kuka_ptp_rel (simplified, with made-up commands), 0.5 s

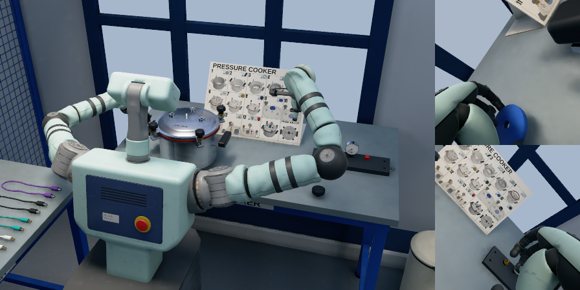R joints 81 105 -35 108 127 -98 62, 477 -377 1142, 0 0 -100, 100 1 0, 27, tips 13 12 91, 13 67 92, 5 36 63. L joints 76 64 -57 76 95 -64 28, 672 286 893, 0 0 -100, -94 33 0, 30, tips 13 -10 91, 13 -69 92, 6 -37 56. Torso joints 178. Base. Camera -988 -570 1924, 81 26 -52, 30 -96 -1

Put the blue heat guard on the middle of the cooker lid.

R: PTP_REL {A1 0.02, A2 -0.05, A3 0.00, A4 -0.01, A5 -0.02, A6 -0.04, A7 0.03}
L: PTP_REL {A1 11.13, A2 1.97, A3 0.70, A4 4.83, A5 7.24, A6 -13.92, A7 10.82}
L: GRIP(15.4)
L: SET_middle({middle_x 0.0, middle_y -0.6, middle_z -3.1})
